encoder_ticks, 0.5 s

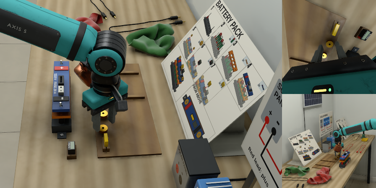R joints 8 7 102 0 70 -133, 708 -90 42, 1 0 -100, -82 -57 -1, 40. Camera 648 -741 719, 17 74 -65, 99 -13 11
2138,2125,3211,2049,2847,534,40

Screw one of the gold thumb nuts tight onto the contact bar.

2137,2130,3229,2044,2832,531,40
